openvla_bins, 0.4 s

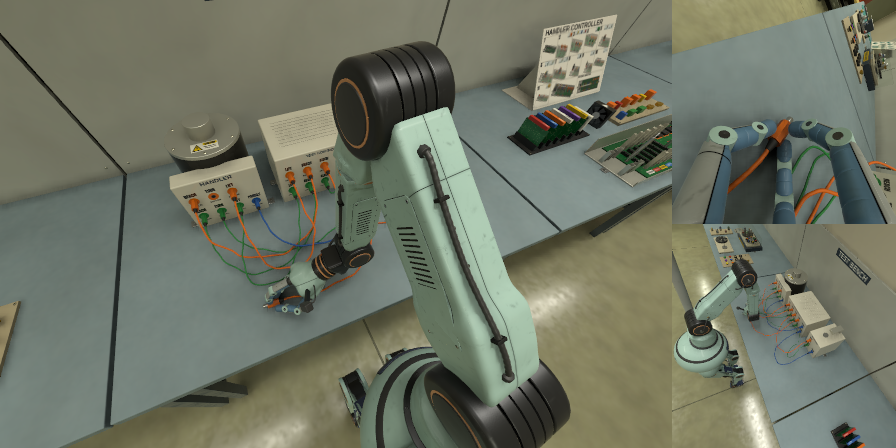R -152 193 657, -76 57 31, -58 -81 7, 17, tips 0 -19 146, 13 7 145, -14 8 145. Base. Head -22 55. Camera 669, 0 -57 -82

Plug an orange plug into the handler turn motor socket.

128 128 130 128 128 128 0 128 127 128 129 128 128 127 127 128 128 128 128 128 128
